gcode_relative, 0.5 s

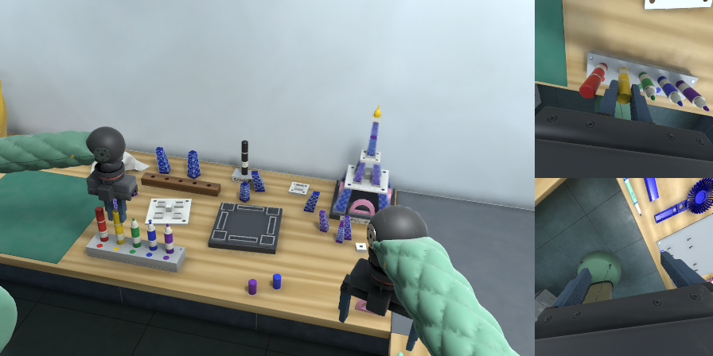R 537 -441 1048, 0 0 -100, 0 -100 0, 110. L 665 278 918, 0 0 -100, 27 -96 0, 20. Base. Camera -110 -560 1767, 74 39 -55, 48 -87 3

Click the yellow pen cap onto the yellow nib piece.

T1 G91 G1 X-0.4 Y0.2 Z0.3
T2 G91 G1 X0.2 Y0.4 Z6.0 A0.0 B0.0 C0.0 S0.0
